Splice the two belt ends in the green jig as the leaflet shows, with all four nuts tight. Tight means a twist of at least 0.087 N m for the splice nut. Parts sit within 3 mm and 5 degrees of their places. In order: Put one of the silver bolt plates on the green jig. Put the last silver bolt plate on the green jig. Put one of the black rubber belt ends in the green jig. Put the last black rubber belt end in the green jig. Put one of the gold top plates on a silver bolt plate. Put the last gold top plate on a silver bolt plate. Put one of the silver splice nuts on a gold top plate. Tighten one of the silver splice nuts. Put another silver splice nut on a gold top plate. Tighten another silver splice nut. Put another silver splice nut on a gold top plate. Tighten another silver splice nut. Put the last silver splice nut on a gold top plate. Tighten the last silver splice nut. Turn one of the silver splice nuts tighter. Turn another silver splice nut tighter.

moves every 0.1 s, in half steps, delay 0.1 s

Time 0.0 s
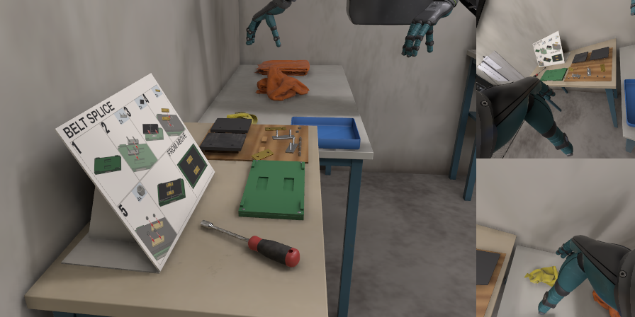C523 R515553631499600499416500554096t515488623i521606624m504606625r487607622e512462693 L625553572494600501581504558096t515512623i521394624m504394625r487393622e722552608

hold
L510502497497496500500
L525504494492492504500
L553508487482482507500
L580510481474470511500
L603516473467462513500
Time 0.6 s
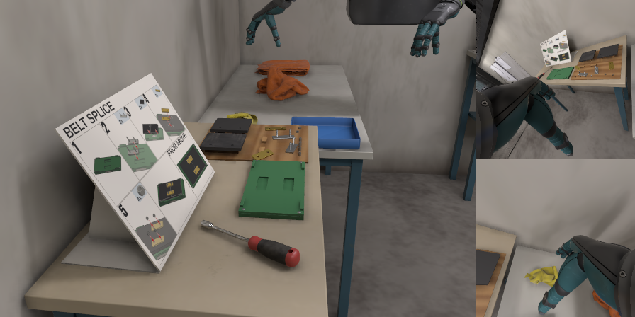C523 R515553631499600499416500554096t515488623i521606624m504606625r487607622e512462693 L631553570491599492576512564096t515512623i521394624m504394625r487393622e727553611

L617518471463458515500
L624520469461454515500
L625520467458452516500
L623520468458454516500
L621520467458454516500
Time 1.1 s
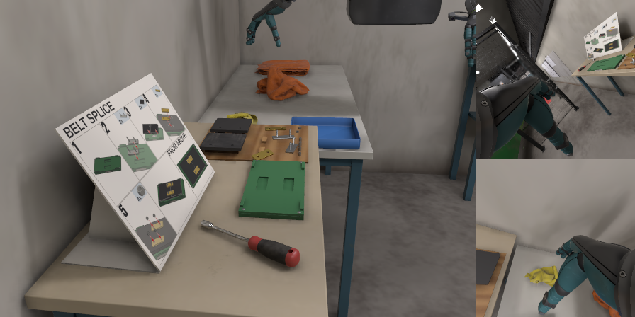C523 R515553631499600499416500554096t515488623i521606624m504606625r487607622e512462694 L658557562488591460547541578096t515512623i521394624m504394625r487393622e754557634

L622520465458454516500
L622522465458452516500
L615522467461454515500e502532590
L607522469463456515500e483540575
L588518474469464511500
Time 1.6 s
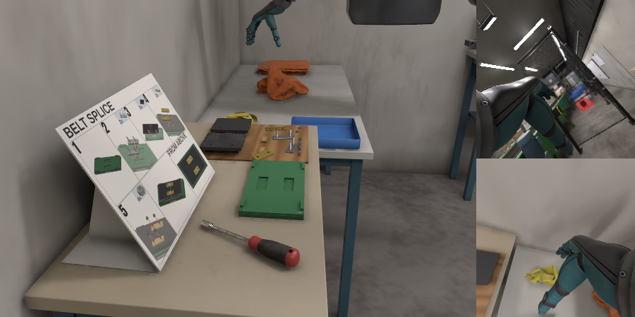C523 R515553631499600499416500554096t515488623i521606624m504606625r487607622e512462694 L691561552500568426507574567096t515512623i521394624m504394625r487393622e763560660

L563514480480474507500
L536508490488486503500
hold
L504502498
hold
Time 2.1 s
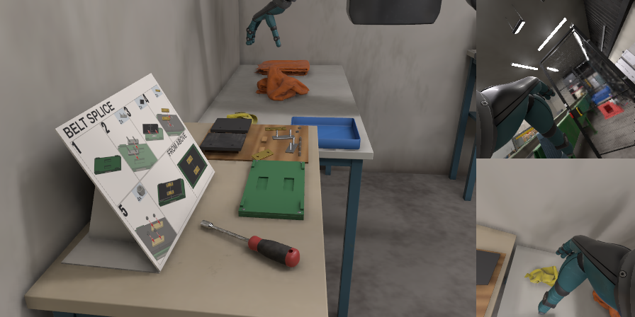C523 R515553631499600499416500554096t515488623i521606624m504606625r487607622e512462693 L703563549509557418494582557096t515512623i521394624m504394625r487393622e759566668

hold
R500498500 L500498500
R500490500e500490500 L500490500e500490497
R500474500e500474500 L500472500e500474497
R500456500e502458501 L500456500e500460497
R500444500e504452505 L500444500e501454496
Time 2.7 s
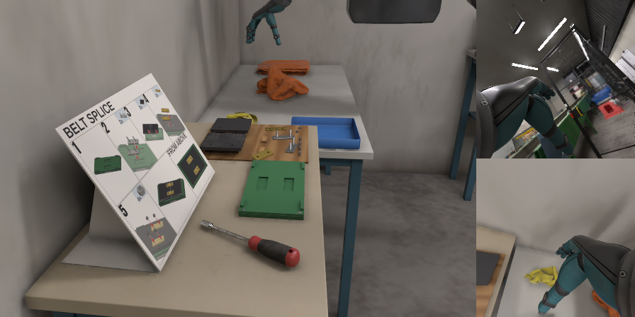C523 R515550631499600499416500554096t515488623i521606624m504606625r487607622e512460694 L703561548509557419494582557096t515512623i521394624m504394625r487393622e759564668

R500448500e502454504 L500448500e501454496
R500454500e499456502 L500454500e500456497
R500458500e498458499 L500458500e500456500
R500458500e498456499 L500458500e499456502
R500466500e496458495 L500466500e498458503
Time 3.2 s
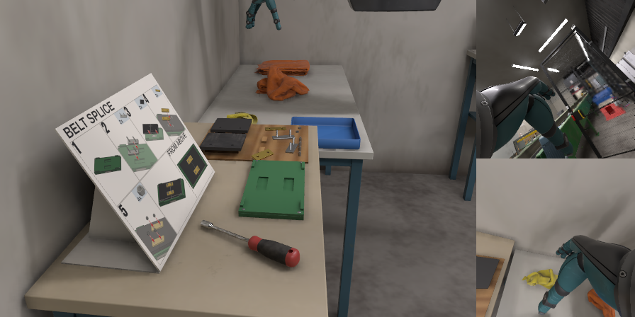C523 R515538631499600499416500554096t515488623i521606624m504606625r487607622e513449694 L703548548510557419494582557096t515512623i521394624m504394625r487393622e760553668

R500480500e498472493 L500482500e496470505
Le498488503
hold
R500500500
hold
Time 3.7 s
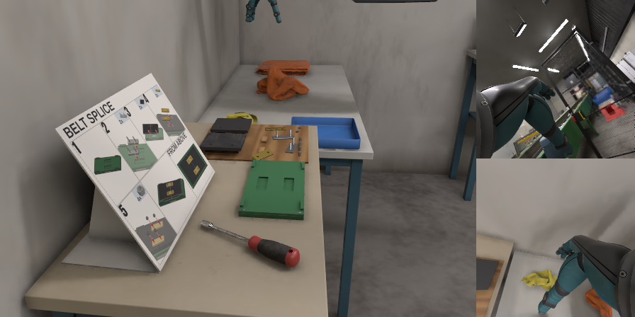C523 R515533631499600499416500554096t515488623i521606624m504606625r487607622e512443693 L703544548509557419494582557096t515512623i521394624m504394625r487393622e759547668

hold
B501500499
B505500496
B511500491
B518500485
B526500479
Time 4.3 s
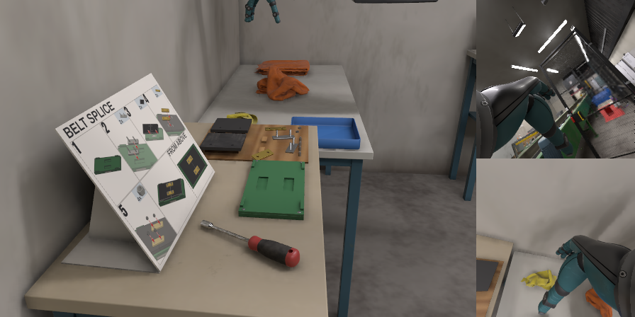C523 R514533631499600499417500555096t515488623i521606624m504606625r487607622e512443693 L701544546509557419494582557096t515512623i521394624m504394625r487393622e759547665

B533501473
B539502468
L501498498 B545503463
B551504459
B557506455
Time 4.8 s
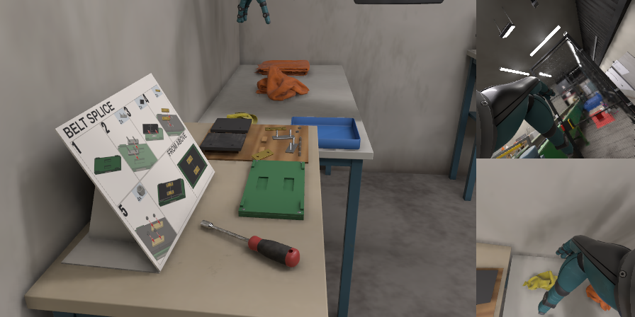C523 R507533627499600499422500563096t515488623i521606624m504606625r487607622e511443689 L684544524501557418500582557096t515512623i521394624m504394625r487393622e753547637

B562508451
B566511448
B570515445
B572518443
B573521441
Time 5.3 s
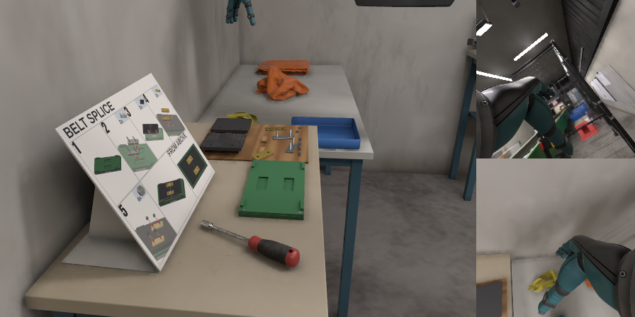C523 R495533618499600499436500577096t515488623i521606624m504606625r487607622e510443680 L650544483485557419511582556096t515512623i521394624m504394625r487393622e741547587

B574524440
B573528440
B572531440
B569533441
B566535442
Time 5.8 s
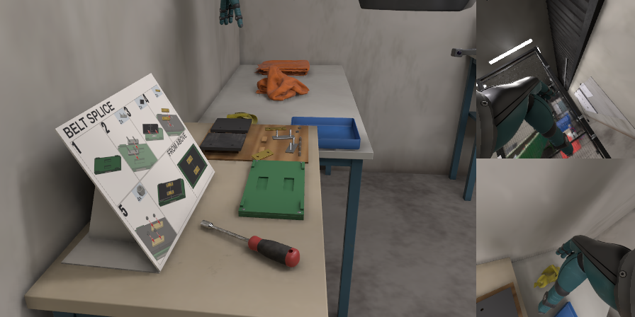C523 R488533609499600499451500587096t515488623i521606624m504606625r487607622e515443666 L615544448470557424521582553096t515512623i521394624m504394625r487393622e721547528

B562537445
B558537447
B553536450
B547535453
B541534457
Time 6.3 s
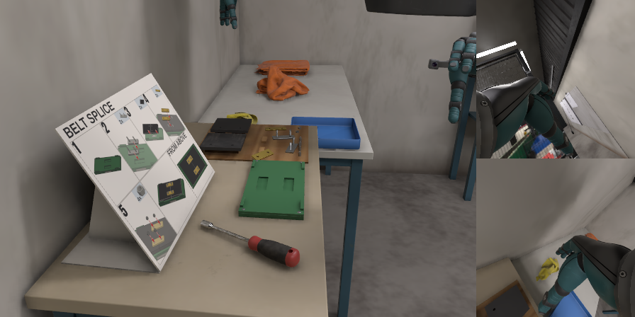C523 R486533601499600499471500596096t515488623i521606624m504606625r487607622e524443652 L577544417455557431532582548096t515512623i521394624m504394625r487393622e700547477

B536532461
B530528466
B525524471
B520520477
B515515483
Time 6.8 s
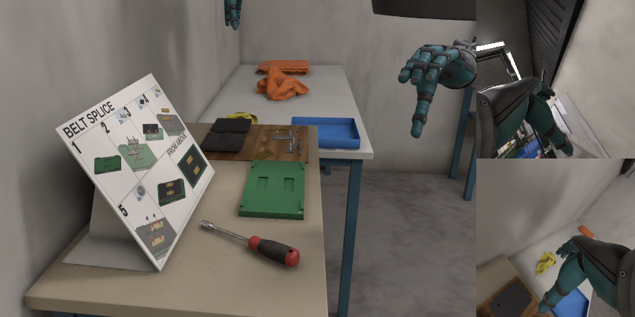C523 R489533596499600500483500598096t515488623i521606624m504606625r487607622e533443641 L556544402447557438538582543096t515512623i521394624m504394625r487393622e684547445

B509510488
B504505494
hold
hold
hold
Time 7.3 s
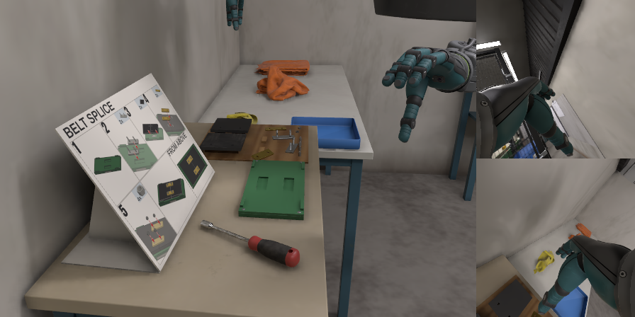C523 R490533595499600500486500599096t515488623i521606624m504606625r487607622e535443638 L552544399445557439539582542096t515512623i521394624m504394625r487393622e679547436

hold
hold
hold
Rm500497500
Ri498500500m500480498r500487501
Ri496500500m501453483r500460494
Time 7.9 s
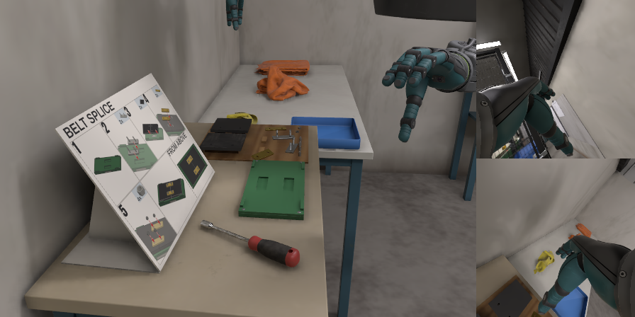C523 R490533595499600500486500599096t515488623i521606624m504606625r487607622e535443638 L552544399445557439539582542096t515512623i521394624m504394625r487393622e679547436

Ri495500500m502444459r502439468
Rm502461454r503450451
Ri498500500m501485468r503476453
hold
Rm500500496r500500491
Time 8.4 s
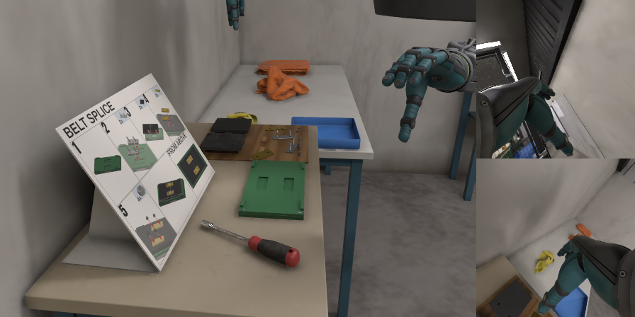C523 R490533595499600500486500599071t515488623i516604624m506544578r490540576e535443638 L552544399445557439539582542096t515512623i521394624m504394625r487393622e679547436

hold
R502502498
R507510493495500495500
R515522485490498490500e495510503
R525536473482498483500e491516504
R537548460475498476500e485522505
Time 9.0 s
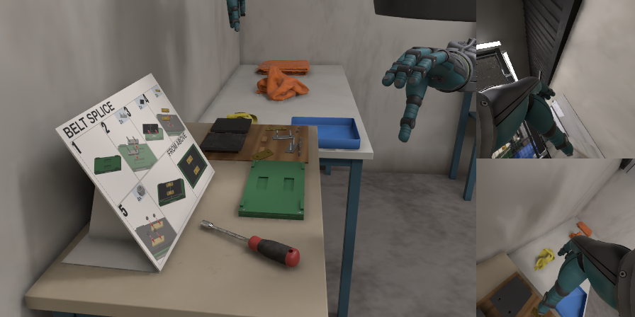C523 R491535594501600498485502599072t515488623i515606624m506544574r490540567e534444639 L552544399445557439539582542096t515512623i521394624m504394625r487393622e679547436

R548556445467500470500e482532510
R558560433460500465500e480538514
R570562421454502462500e478550515
R580558409447506460500e479556517
R585550395440510455500e479564518
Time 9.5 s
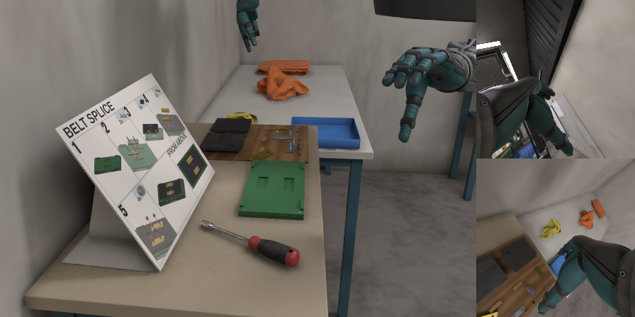C523 R505549578527591469490535593072t515488623i515606624m506544574r490540567e530452641 L552544399445557439539582542096t515512623i521394624m504394625r487393622e679547436

R587536385434516454500e482570520
R581518378429524453500e486578521
R570502374427534453500e493584524
R552488375427544453500e501592526
R529478380430554457500e507596523
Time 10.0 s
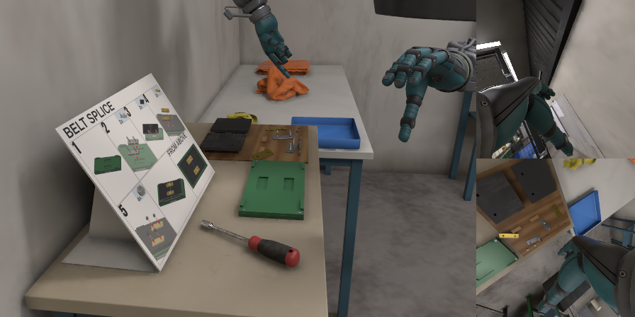C523 R525555551546551427520574564072t515488623i515606624m506544574r490540567e525470645 L552544399445557439539582542096t515512623i521394624m504394625r487393622e679547436

R501476394436566458500e517598521
R472482412447576458500
R446496435459584457500e538602525
R427518464471590459500e545594520
R417548492487592458500e555590520
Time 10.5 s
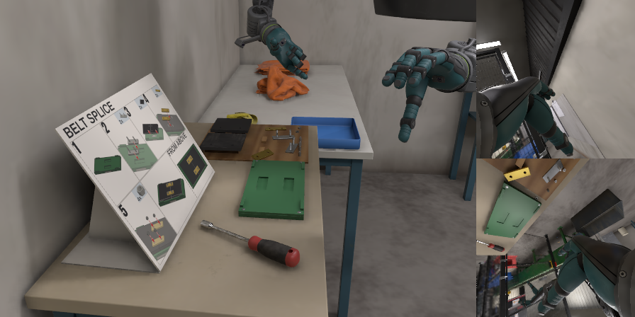C523 R526548524505491401566575496072t515488623i515606624m506544574r490540567e530495651 L552544399445557439539582542096t515512623i521394624m504394625r487393622e679547436

R416574519501590455500e560584516
R424592538513586453500
R441606553525576452500
R458608557533566451500e545556501
R477602556537554450500e536550495
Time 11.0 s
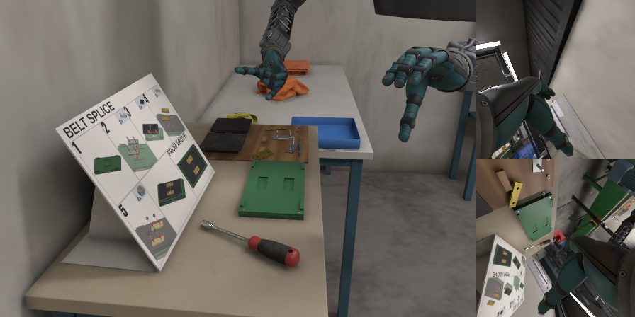C523 R503564527432500427564550441072t515488623i515606624m506544574r490540567e544514655 L552544399445557439539582542096t515512623i521394624m504394625r487393622e679547436

R497592547538542447500e524548489
R512576538536530448500e513542483
R524560528534520448500e502538481
R537546521533512451500e496534478
R544532514531504451500e487530476
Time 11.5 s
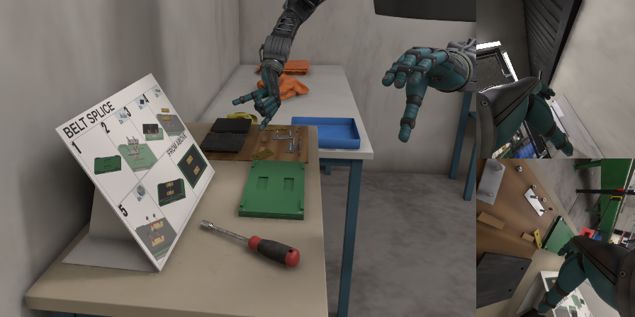C523 R501590541423555467559543432072t515488623i515606624m506544574r490540567e549525653 L552544399445557439539582542096t515512623i521394624m504394625r487393622e679547436

R551518510527496452500e485528475
R556504505523490453500e483524475
R560496504522486455500e483524475
R558486503518484460500e483520475
R554480503515480462500e483518477
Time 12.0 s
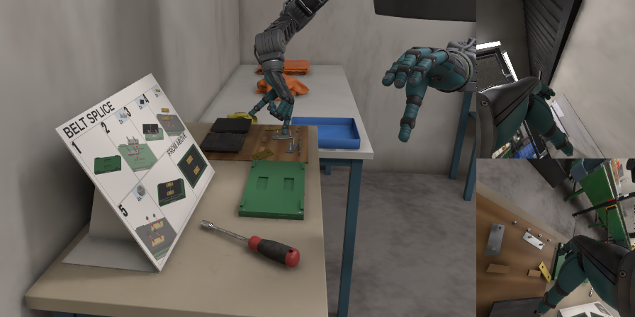C523 R515596544453587482577529443072t515488623i515606624m506544574r490540567e546532647 L552544399445557439539582542096t515512623i521394624m504394625r487393622e679547436

R550476504511480465500e483516479
R546474505510478469500e486514480
R540474504509480474500e486512482
R534474505506482478500e489508484
R526478505504484481500e491508487
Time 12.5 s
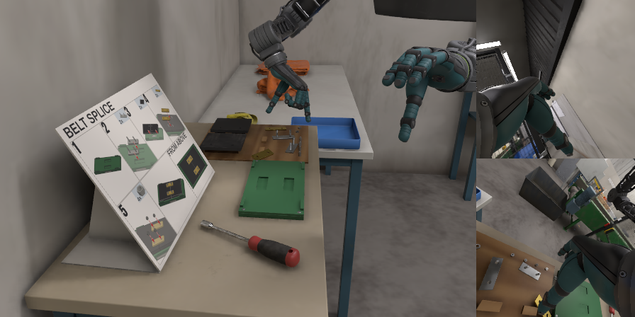C523 R528591545480597485590512459072t515488623i515606624m506544574r490540567e542536642 L552544399445557439539582542096t515512623i521394624m504394625r487393622e679547436

R520480506503486485500e494508489
R513486504502490489500
R509492502501494494500
R504496501
hold
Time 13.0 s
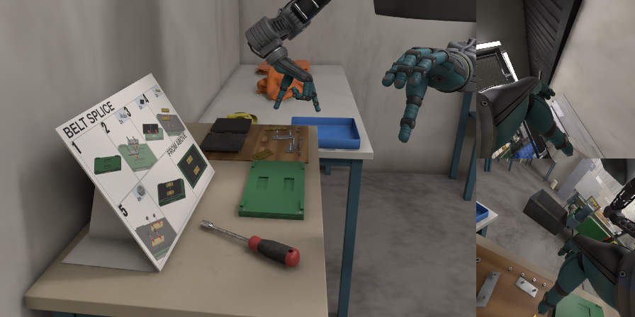C523 R534586546495599486595500470072t515488623i515606624m506544574r490540567e541537639 L552544399445557439539582542096t515512623i521394624m504394625r487393622e679547436

hold
R498502502500504500500t500509502i500491502
R497506505500510500500t500512501i500489501
R496510511500518500500t500513501i500487501
R495514515500524500500t500510497i500488493
R492518520500528500500t500510492i500487486
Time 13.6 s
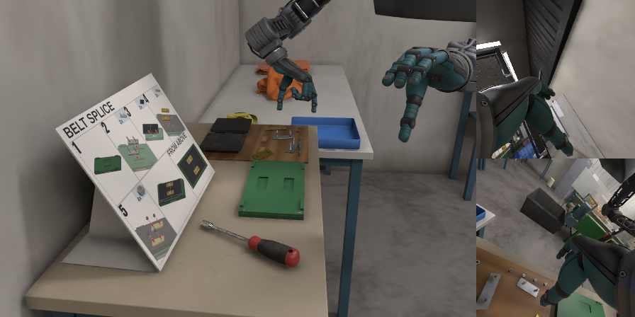C523 R534587547495599487593500464054t515499625i515594625m506544574r490540567e542536641 L552544399445557439539582542096t515512623i521394624m504394625r487393622e679547436

R490520522500532500500t500512484i500489483
R490520522500534500500t501510485i501491489
R492520522500534500500t501511490i501497496
R492520520500534500500t500504496i500497499
R490520520500534500500t500503499i500496500e541490522
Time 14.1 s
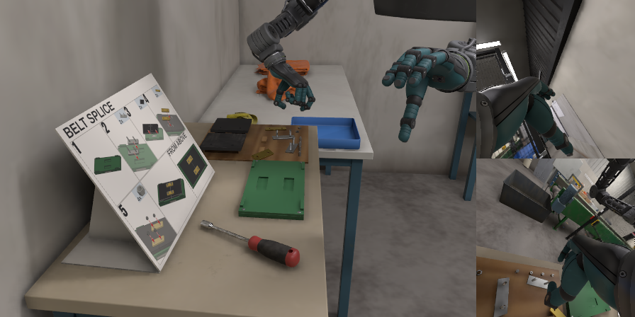C523 R531592553492599489580500440028t516517608i516576608m506544574r490540567e549530650 L552544399445557439539582542096t515512623i521394624m504394625r487393622e679547436

R490520520500534500500t500501499i500497499r500500499e545496520
R490520520500532500500t500507498i501493497m500500498r500500497e546498517
R492520520500532500500t500501499i500498499m500499500r500500499
R490518520500534500500t501505499i501494499m500500498r500501498
R490520520500534500500t500498500i500500501m500500501r500500501
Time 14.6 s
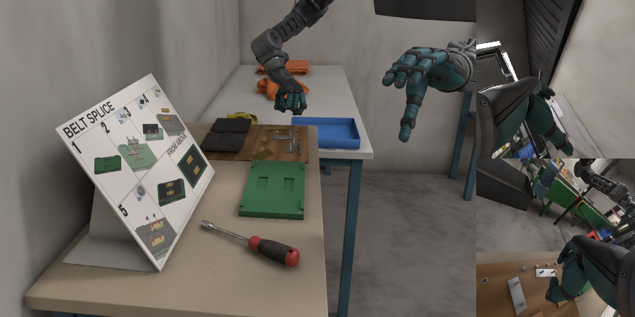C523 R529597558489599492560500420018t516523605i517570606m506544573r490540565e559528654 L552544399445557439539582542096t515512623i521394624m504394625r487393622e679547436

R490520520500534500500t500499501i499503501
R490520520500534502500r500500502
R490520520500534502500
R490520520500532500500
R490520520500532500500
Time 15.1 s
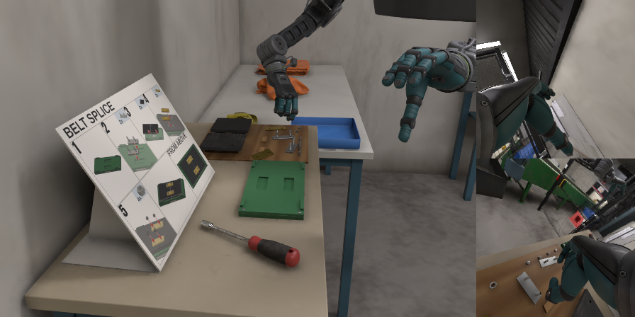C523 R526602564487599495533500406021t516522606i517572607m506544574r490540566e572529657 L552544399445557439539582542096t515512623i521394624m504394625r487393622e679547436

R489518518500532500500
R491516518500528500500
R493512514500520500500
R494508509500514502500
hold
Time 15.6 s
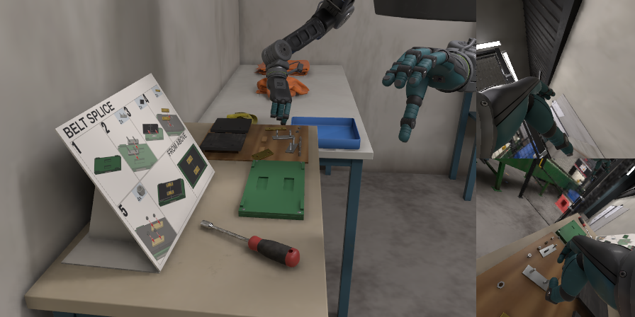C523 R524606569486599499509500400021t516522606i517572607m506544574r490540566e582530656 L552544399445557439539582542096t515512623i521394624m504394625r487393622e679547436

hold
hold
hold
R502504502
R504508501
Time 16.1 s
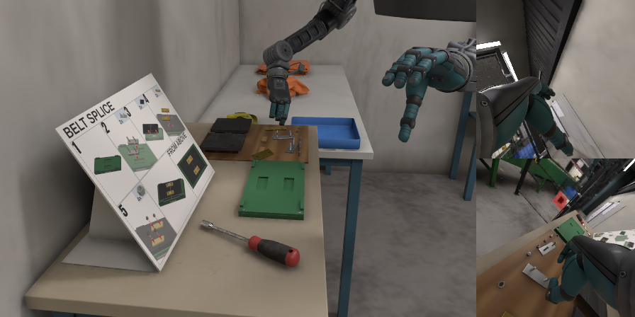C523 R523607570486599499506500400021t516522606i517572607m506544574r490540566e583531656 L552544399445557439539582542096t515512623i521394624m504394625r487393622e679547436

R507510503
R507510503500502500500
R507510503
R507512503
R505512503
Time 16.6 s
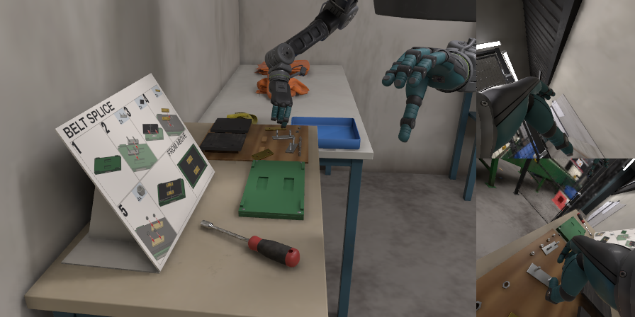C523 R525609571486599499506500400021t516522606i517572607m506544574r490540566e585531655 L552544399445557439539582542096t515512623i521394624m504394625r487393622e679547436

R505510503502500500500
R505510503
R507510503
R507510503500502500500
R504510501
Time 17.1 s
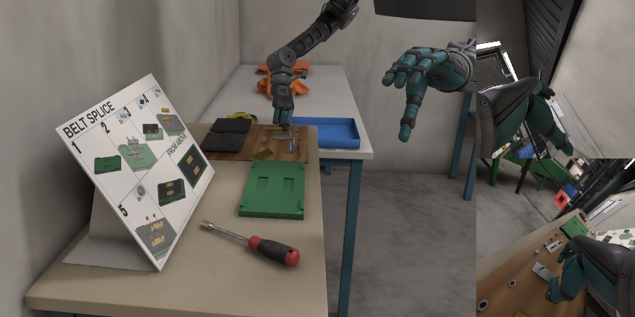C523 R526612571486599500506501400021t516522606i517572607m506544574r490540566e585531655 L552544399445557439539582542096t515512623i521394624m504394625r487393622e679547436

R500512500
R498512500
R500512500
R500512500
R500512500
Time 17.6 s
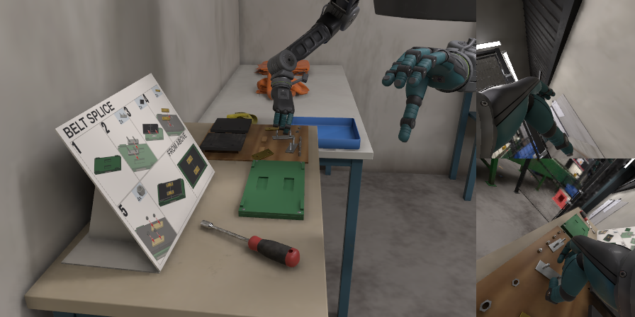C523 R527615572486599500505501400021t516522606i517572607m506544574r490540566e586532655 L552544399445557439539582542096t515512623i521394624m504394625r487393622e679547436

R498512500
R500512500
R500510500
R500508500
R500508500
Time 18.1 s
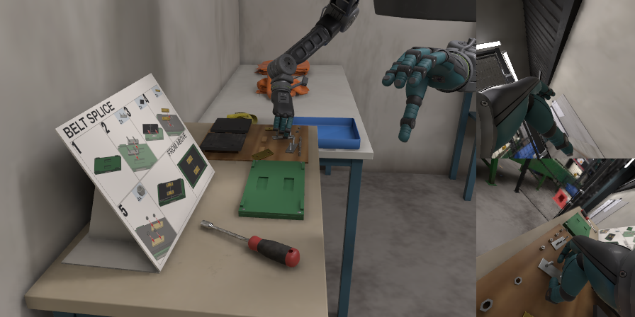C523 R527618572486599500505501400021t516522606i517572607m506544574r490540566e585533654 L552544399445557439539582542096t515512623i521394624m504394625r487393622e679547436

R500508500e503508495
R500508500e505508495
R500508500
R500506500
R500506500
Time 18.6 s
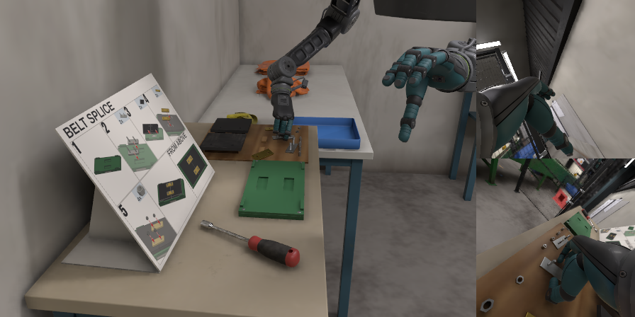C523 R527620572486599500505501400021t516522606i517572607m506544574r490540566e586534653 L552544399445557439539582542096t515512623i521394624m504394625r487393622e679547436

R500506500
R500500500i500500501
hold
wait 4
Rt501505500i501495501
Ri501495500
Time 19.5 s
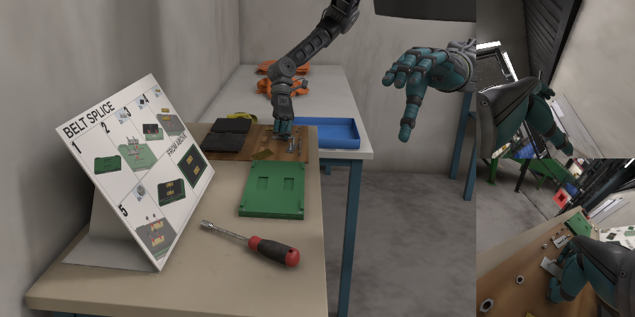C523 R527620571486599500505501400021t517522606i517572607m506544574r490540566e586535653 L552544399445557439539582542096t515512623i521394624m504394625r487393622e679547436

Ri501495500
Rt500502500i500495500
Ri500495500
Rt500502500i500495500
Rt500503500i500495500
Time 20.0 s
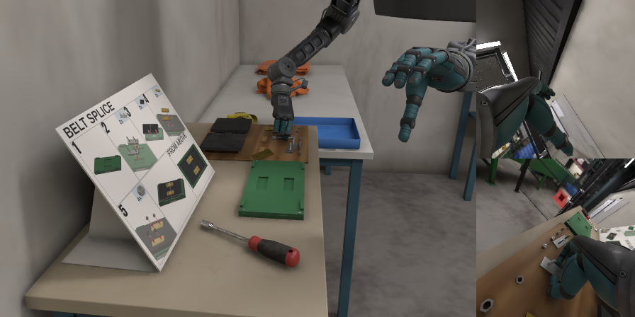C523 R527620571486599500505501400012t517527607i518564608m506544574r490540566e586535653 L552544399445557439539582542096t515512623i521394624m504394625r487393622e679547436

Rt500499500i500499500
Rt500503498i500497498m500500499r500500499
R500502502m500500497r500500497
Rt501504499i501496499
Ri501494498m500500497r500500497
Rt500504498m500500497r500500497
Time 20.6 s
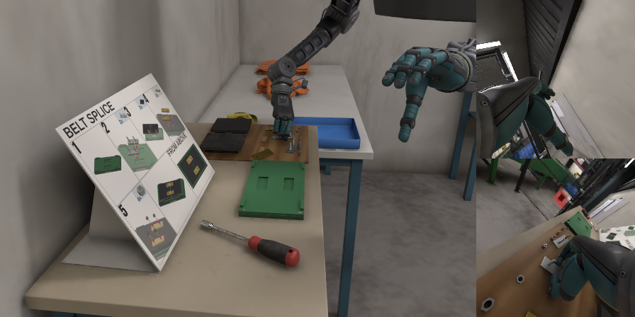C523 R527620572486599500505501400010t517529606i518564608m506544572r490541564e586535653 L552544399445557439539582542096t515512623i521394624m504394625r487393622e679547436

Rt500505498i501493497m500500497
R500500500m500500497r500501497
R500496500t500506497i501492496m500500497
R500488500
R500468500t501507497i502491496m500501498r500501498
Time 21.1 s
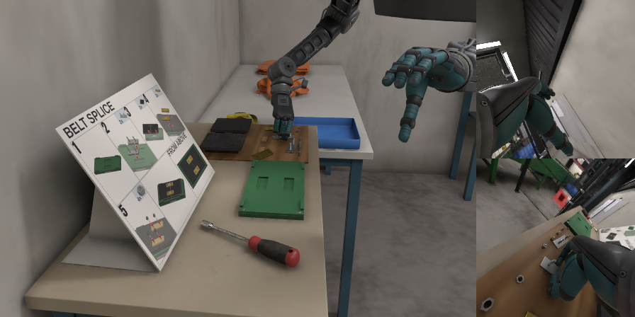C523 R527620572486599500505501400010t517529607i518563608m506544567r490541560e586534653 L552544399445557439539582542096t515512623i521394624m504394625r487393622e679547436

R502452500t501508496i502490495m500501498
R502450500t501510495i502489495m500501498r500501498
R502462500
R500476498
hold
